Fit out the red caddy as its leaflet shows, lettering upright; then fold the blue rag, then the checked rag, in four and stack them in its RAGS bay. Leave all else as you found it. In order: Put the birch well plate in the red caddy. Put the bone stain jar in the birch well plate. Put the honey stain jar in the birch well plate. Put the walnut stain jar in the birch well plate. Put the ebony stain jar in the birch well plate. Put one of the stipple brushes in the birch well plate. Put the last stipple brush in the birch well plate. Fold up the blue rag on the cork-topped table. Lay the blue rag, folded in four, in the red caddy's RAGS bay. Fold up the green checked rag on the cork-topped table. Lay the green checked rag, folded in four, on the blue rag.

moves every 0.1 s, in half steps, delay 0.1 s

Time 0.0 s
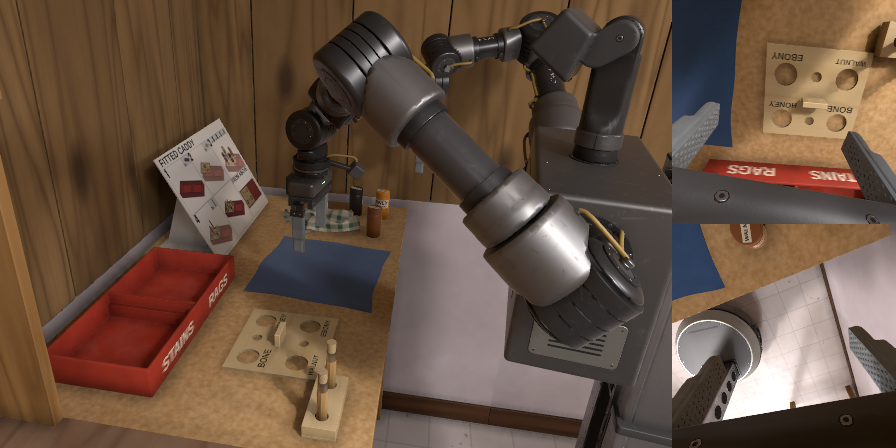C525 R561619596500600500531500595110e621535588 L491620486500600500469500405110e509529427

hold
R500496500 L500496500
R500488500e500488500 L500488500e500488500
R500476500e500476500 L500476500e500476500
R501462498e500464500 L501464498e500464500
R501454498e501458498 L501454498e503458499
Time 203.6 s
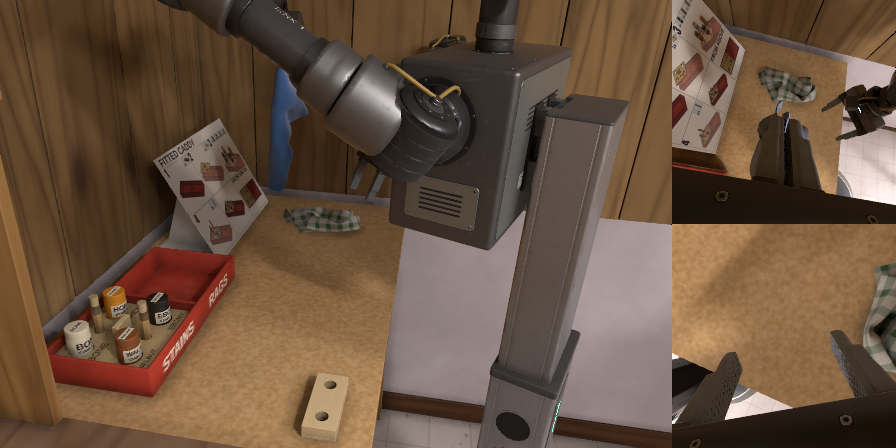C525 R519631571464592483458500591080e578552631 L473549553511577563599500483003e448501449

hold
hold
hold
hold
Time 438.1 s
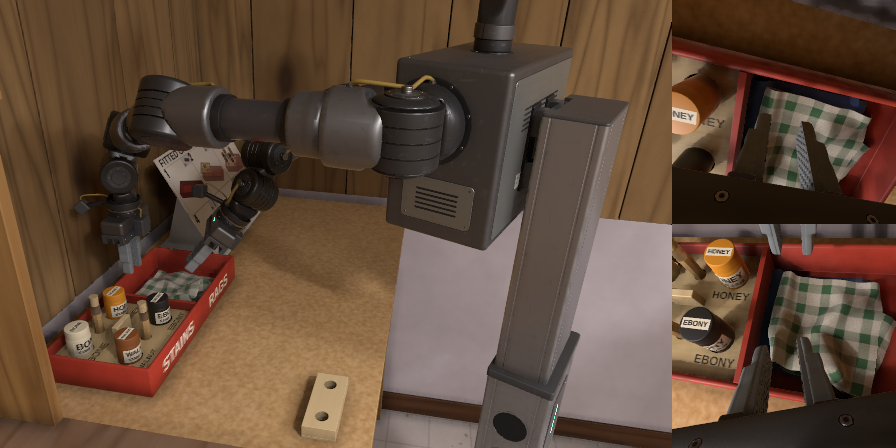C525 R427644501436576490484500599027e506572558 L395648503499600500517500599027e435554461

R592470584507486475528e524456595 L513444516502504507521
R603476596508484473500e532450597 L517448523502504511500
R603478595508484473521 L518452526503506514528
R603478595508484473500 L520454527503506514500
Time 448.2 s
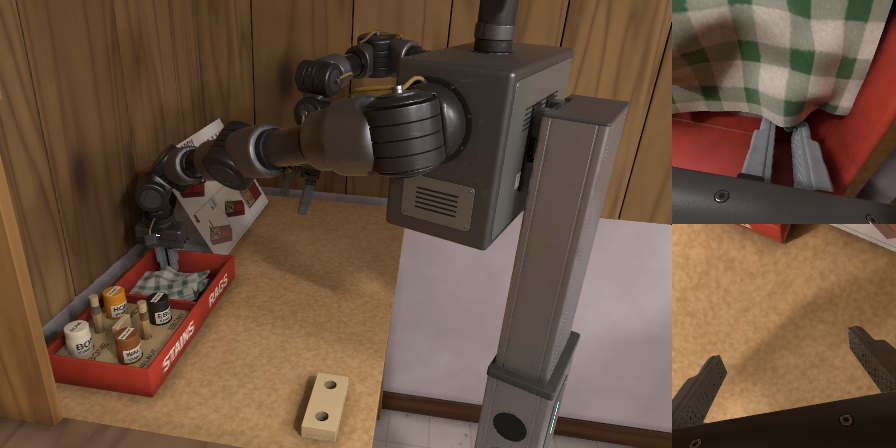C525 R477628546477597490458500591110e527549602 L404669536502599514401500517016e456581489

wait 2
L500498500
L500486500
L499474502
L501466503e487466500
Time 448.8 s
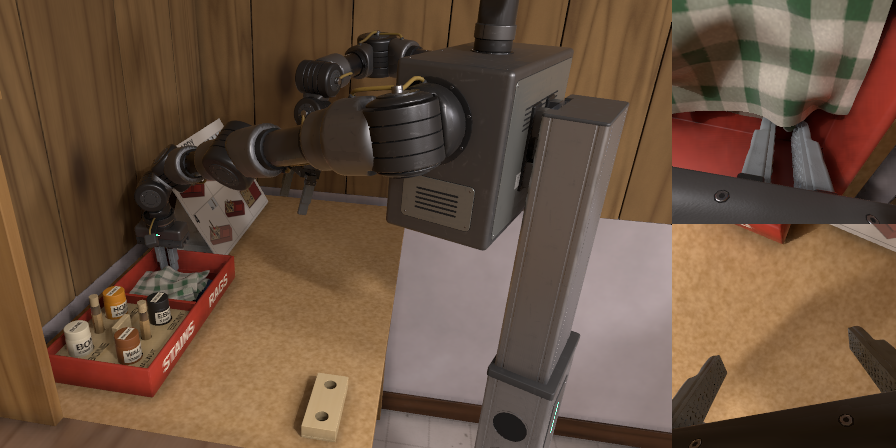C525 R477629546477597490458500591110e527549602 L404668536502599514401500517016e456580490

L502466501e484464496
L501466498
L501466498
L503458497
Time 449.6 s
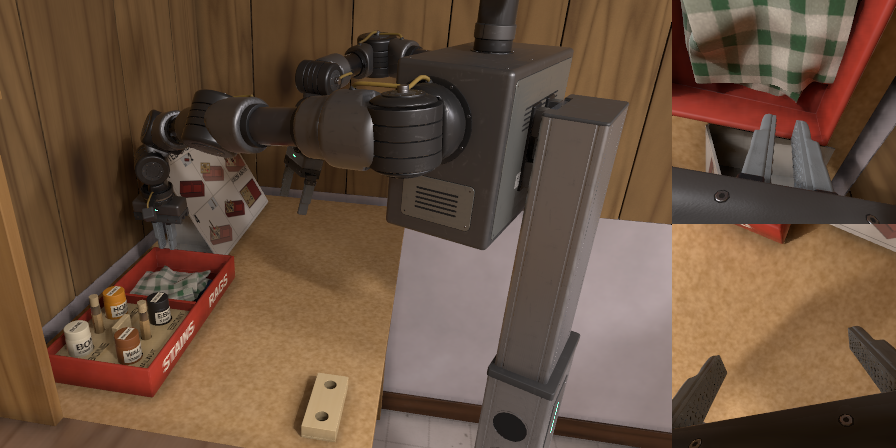C525 R477629546477597490458500591110e527549602 L405652535502599514401500517016e448564484

L507454494
L503476497
hold
L500500500
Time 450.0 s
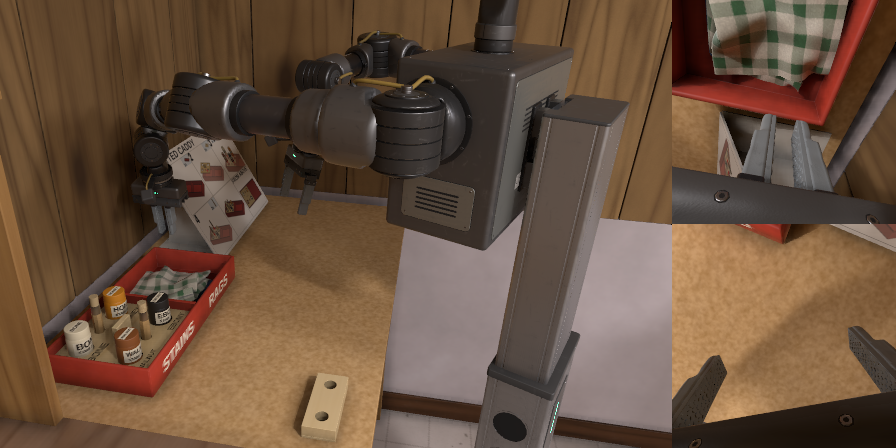C525 R477628546477597490458500591110e527549602 L406642534502599514401500517016e443556479

hold
hold
L505484491500500500516
L511466483500500500540
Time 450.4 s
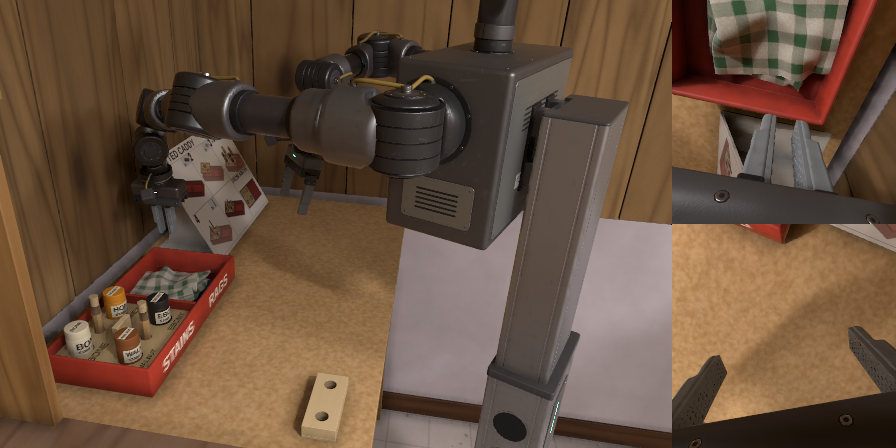C525 R477629546477597490458500591110e527549602 L406642534502599514401500517016e443556479

L513450471500500500540
L517448460500502500540
L520448452499514502537
L524452447499530504534
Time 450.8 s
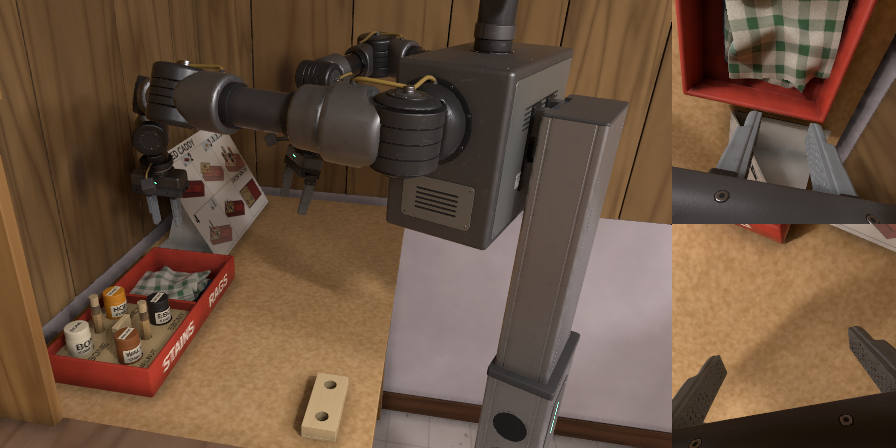C525 R477629546477597490458500591110e527549602 L408634529502599514401500517047e437549468

L527458440497538503500
L528462436497540503517
L529466434499540504500e488460431
L527466433499540504511
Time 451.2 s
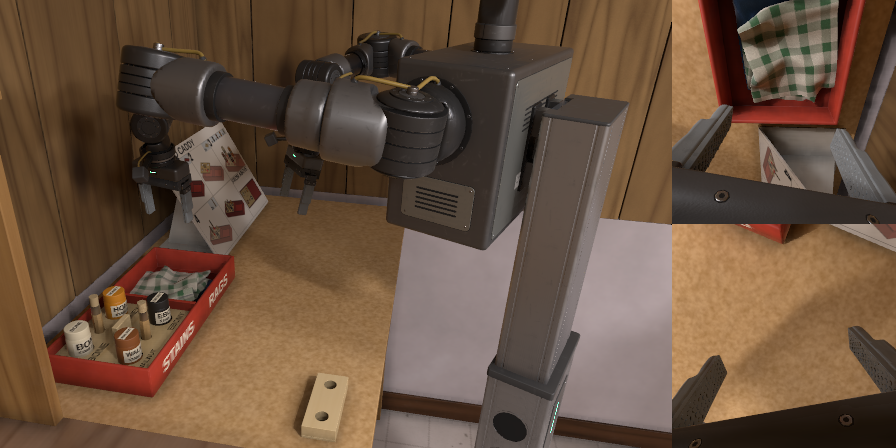C525 R477629546477597490458500591110e527549602 L413625517502599512408497540093e433541453

L527466433499538504500
L526466437499536504506e499462440
L522472448497530503500
L517480461497522501500
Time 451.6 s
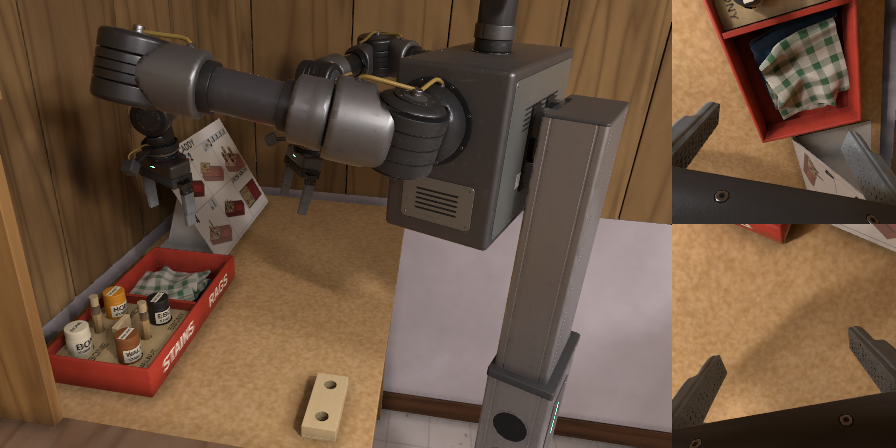C525 R477628546477597490458500591110e527549602 L419618504501599511423494563110e431533438

L510490480497512501500
hold
hold
hold
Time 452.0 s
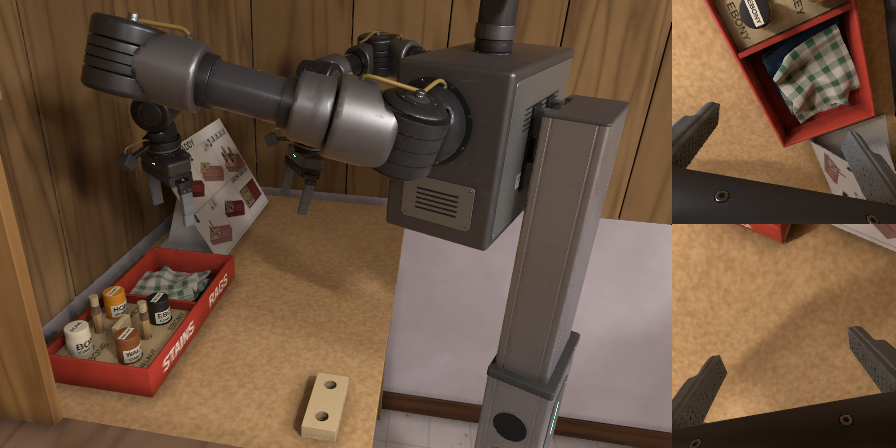C525 R477628546477597490458500591110e527549602 L421615498501600510430494571110e432530434

hold
hold
hold
hold
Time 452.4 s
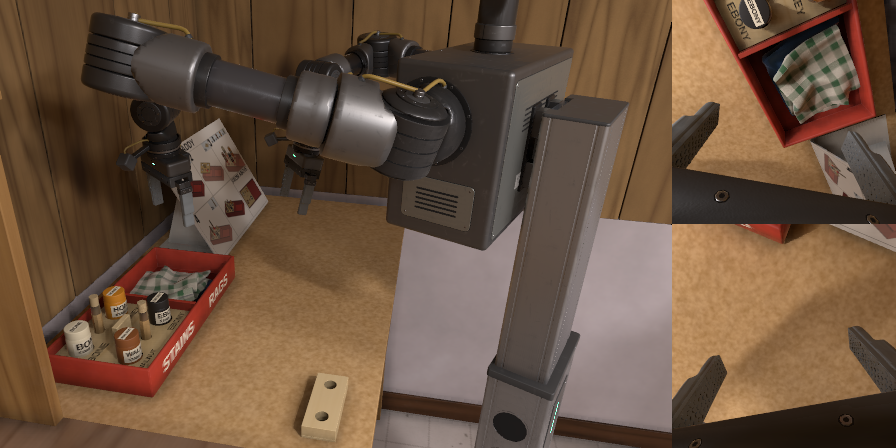C525 R477628546477597490458500591110e527549602 L421615498501600510430494571110e432530434

hold
hold
hold
hold
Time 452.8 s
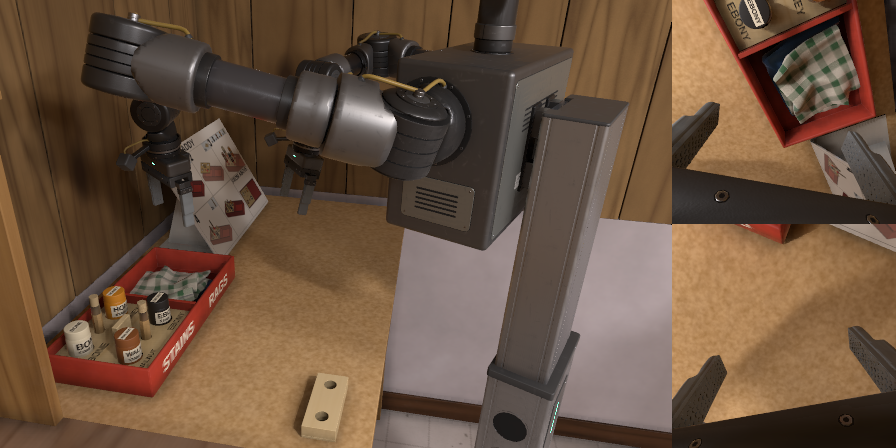C525 R477629546477597490458500591110e527549602 L421615498501600510430494571110e432530434

done
